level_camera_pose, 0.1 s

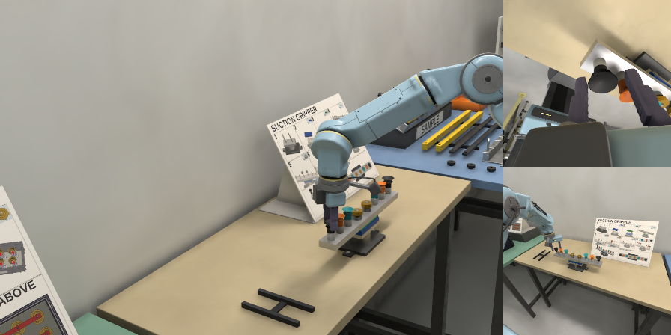R 156 586 1218, 0 100 0, -16 0 99, 42. Base. Camera 715, -2 34 94, 100 5 0
R539647554500600500484500599042 B500500500

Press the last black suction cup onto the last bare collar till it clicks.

R540642555500600500485500599065
